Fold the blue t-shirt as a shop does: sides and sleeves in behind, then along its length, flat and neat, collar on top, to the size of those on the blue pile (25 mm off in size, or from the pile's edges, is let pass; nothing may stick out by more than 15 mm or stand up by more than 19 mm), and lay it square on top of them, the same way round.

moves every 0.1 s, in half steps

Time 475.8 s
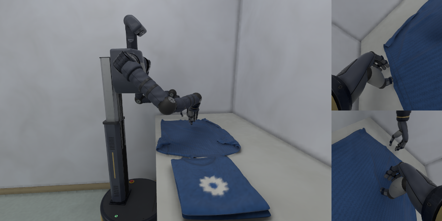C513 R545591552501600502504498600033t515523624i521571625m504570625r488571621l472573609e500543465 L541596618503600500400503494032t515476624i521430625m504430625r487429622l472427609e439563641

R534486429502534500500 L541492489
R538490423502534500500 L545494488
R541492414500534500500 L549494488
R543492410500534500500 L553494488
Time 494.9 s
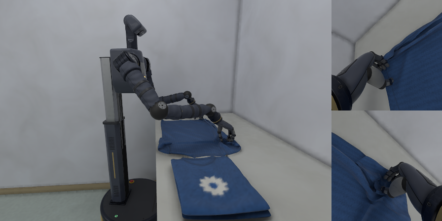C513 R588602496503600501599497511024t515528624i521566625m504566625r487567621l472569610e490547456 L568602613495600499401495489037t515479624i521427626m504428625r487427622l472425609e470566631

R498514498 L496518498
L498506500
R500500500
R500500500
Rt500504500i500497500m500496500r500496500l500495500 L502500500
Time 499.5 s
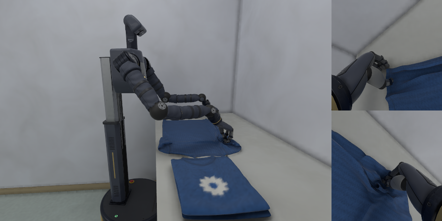C513 R587604496504600501599496511000t513551623i522550625m503546625r487547622l472549609e490547457 L604606617505600500401505489035t515479624i521429626m504429625r487429622l472427609e498557624

Li500506500m500505500r500505500l500505500
Lt500496500i500506500m500505500r500505500l500505500
Lt500496500i500506500m500505500r500505500l500505500
Lt500496500i500506500m500505500r500505500l500505500
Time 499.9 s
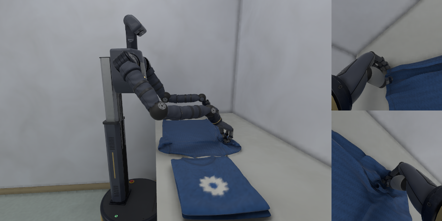C513 R587604496504600501599496511000t513551623i522550625m503546625r487547622l472549609e490547457 L604606617505600500401505489022t514474624i521437626m504436625r487436622l472434609e498557624

Lt501496500i500506500m500505500r500505500l500505500
Lt501495500i500506500m500505500r500505500l500505500
Lt500495500i500506500m500505500r500505500l500505500
Lt500495500i500507500m500505500r500505500l500505500
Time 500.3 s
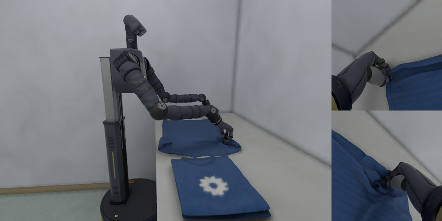C513 R587604496504600501599496511000t513551623i522550625m503546625r487547622l472549609e490547457 L604606617505600500401505489011t515469624i521444626m504442625r487442622l472441609e498557624

Lt500495500i500507499m500505500r500505500l501505500
Lt500494500i500508498m500505500r500506500l501505500
Lt501494500m500505500r500506500l500505500
Lt501493500m500505500r500506500l500505500
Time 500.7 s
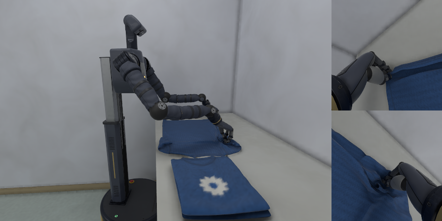C513 R587604496504600501599496511000t513551623i522550625m503546625r487547622l472549609e490547457 L604605617505600500401505489002t514466625i522450626m504449626r487449622l472447609e498557624

Lt501495499i499502499m500501500l500504500
Lt502479493i498511496m500505497
Lt504466485i498518492m501509495
Lt506458478i497523488m501512493
Li498523488
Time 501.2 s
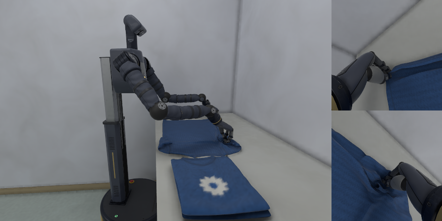C513 R587604496504600501599496511000t513551623i522550625m503546625r487547622l472549609e490547457 L604605617505600500401505489000t514464625i520450625m504449626r487453622l472451609e498557624

hold
hold
hold
hold
hold
L498502502
hold
hold
L500502500
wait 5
R500492500500498500500 L496496500
R502484500500496500500 L494490502
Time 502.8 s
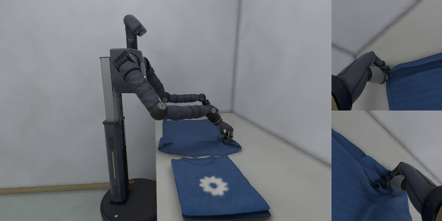C513 R587604496504600501599496512000t513551623i522550625m503546625r487547622l472549609e490547457 L604605617505600500401505489000t514464625i521450626m504449626r487453622l472451609e497557624

R502476500500494498500 L492482503
R502472500500492498500e504484482 L490478503
R502470498500492498500t507533481 L488476501
R502468498500492498500 L486474503
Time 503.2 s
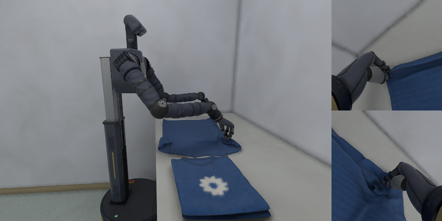C513 R588599496505600501599495516000t513551623i522550625m503546625r487547622l472549609e491544453 L602602617505600500401505488000t514464625i521450626m504449626r487453622l472451609e495558626

R500470500500492498500 L488476503
R502470500502492498500t502492501i499501500m501504500r500504500l500504500 L488478503
R502476498502494498500 L490482503
R502480498500496498500 L494484500
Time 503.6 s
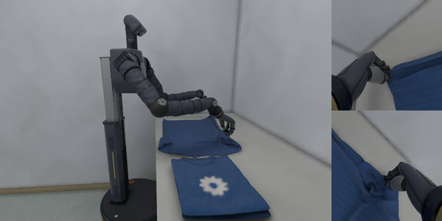C513 R588592496507600502597493522000t514549623i522553626m504548625r487550622l472552609e491542451 L599596618505600500401505488000t514464625i521450626m504449626r487453622l472451609e494559627

R500488500t502506497i499492497m500500499 L496492500
Rt502510495i499490496m500499499 L498498500
Rt501504498i500493498m499501501
Rt500497500i500498500m499503502
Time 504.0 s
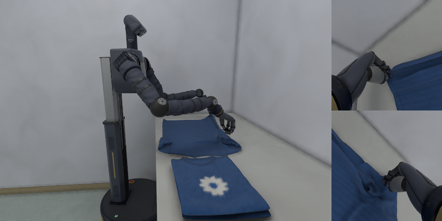C513 R588590496507600501597493523000t514549622i523552626m503548624r487551622l472553609e491542450 L598595618505600500401505488000t514464625i521450626m504449626r487453622l472451609e493559628

Rt500495501i500499500
Rt499494501i500501500m499504502
Rt499496500i500501500
hold
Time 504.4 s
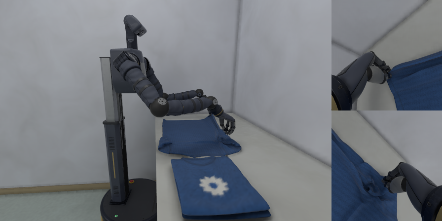C513 R588590496507600501597493523000t514547622i523551626m503547624r487551622l472553609e491542450 L598595618505600500401505489000t514464625i521450626m504449626r487453622l472451609e493559628

Rt500498500i501501501
Rt500499500
R500502500t500496500i502506501m499503500r500503500l500503501
R498506500500502502500t500487501i500512502m499510501r500508500l499509501
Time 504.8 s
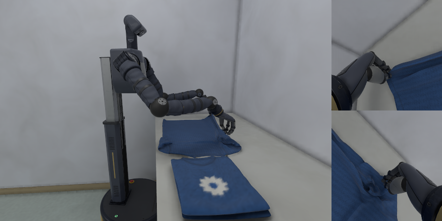C513 R588590496507600501597493523000t513544621i524552626m502552626r487552622l472553609e491542450 L598595618505600500401505489000t514464625i521450626m504449626r487453622l472451609e493559628

R496510500500504502500t500480502i500517502m500515501r500511500l500515500
R496510500500506502500t501483502i500516501m500514500r499515501l500511500
R496510500500506500500t501491501i499509499m501509499r500509500l501507499
R496510502500506500500i498502498m501504499r500506500l501505500
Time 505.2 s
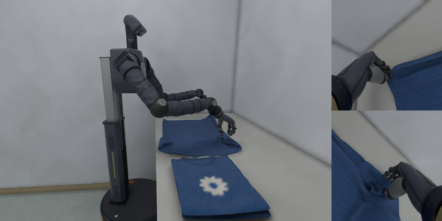C513 R588592496505600501598494520028t513525623i524570628m502567627r487566622l472567610e491543451 L599595618505600500401505489000t514464625i521450626m504449626r487453622l472451609e493559628

R496512502500506502500t501500500
R496512500500508502500i499499499m501500499l500502500
R494512499498506502500
R494512500498506502500
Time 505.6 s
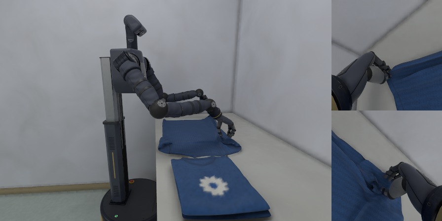C513 R587595496504600501599496514030t514524624i522569626m503569625r487569622l473571609e490544452 L599595618505600500401505489000t514464625i521450626m504449626r487453622l472451609e493559628

R496510500t501501501i499499500m501499500
R498508500500504502500
hold
hold
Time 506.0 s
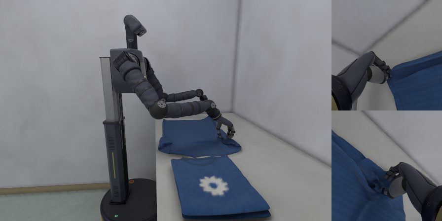C513 R586597496503600501599497511028t515525624i521568626m504568625r487569622l473571609e490545453 L599595618505600500401505489000t514464625i521450626m504449626r487453622l472451609e493559628

hold
R500506502
R502512504
R504518504
R506520501
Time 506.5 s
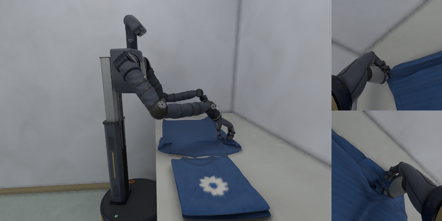C513 R587599496503600501599497512028t515525624i521568626m504568625r487569622l473571609e490546455 L598595618505600500401505489000t514464625i521450626m504449626r487453622l472451609e493559628

R504522502
R504522504
R504520504
R502516502
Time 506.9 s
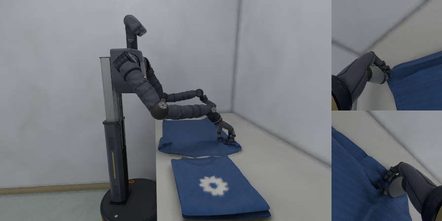C513 R588604497503600501599497512028t515525624i521568626m504568625r487569622l473571609e491547457 L598595618505600500401505489000t514464625i521450626m504449626r487453622l472451609e493559628

hold
R500504500
hold
hold
Rt500504500i500495500m500496500r500495500l500496500
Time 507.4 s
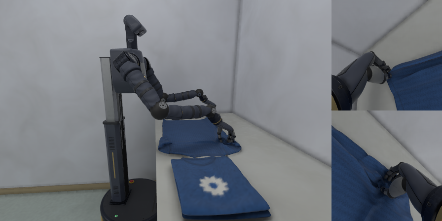C513 R588605497503600501599497512028t515526624i521568626m504568625r487569622l473571609e491547458 L598595618505600500401505489000t514464625i521450626m504449626r487453622l472451609e493559628

Rt500505500i500494500m500495500r500494500l500495500
Rt500505500i500494500m500495500r500494500l500495500
Rt500505500i500494500m500495500r500494499l500495500
Rt500505500i500494500m500495500r500494500l500495500
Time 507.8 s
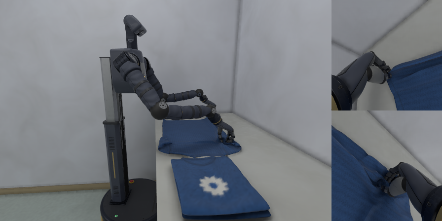C513 R588605497503600501599497512015t515531625i521561626m504561625r487561622l472564609e491547458 L598595618505600500401505489000t514464625i521450626m504449626r487453622l472451609e493559628

Rt500505500i500493500m500495500r500494500l500495500
Rt500506500i500493500m500495500r501495500l500495500
Rt500506500i500492499m500495500r501494500l500495500
Rt501507499i500491498m500495500r500494500l500494500
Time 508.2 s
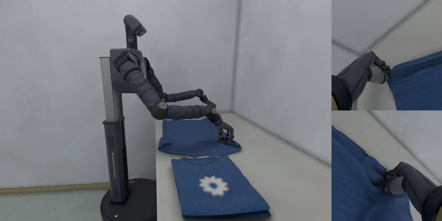C513 R588605497503600501599497512006t514535625i521555626m504556626r488554622l472558609e491547458 L598595618505600500401505489000t514464625i521450626m504449626r487453622l472451609e493559628

Rt501508499i500492498m500494500r500494500l500494500
Rt501508499m500494499r500495499l500494500
Rt500503499i500498499m500493499l500495500
Rt501513496i499493498m500496498r500498500
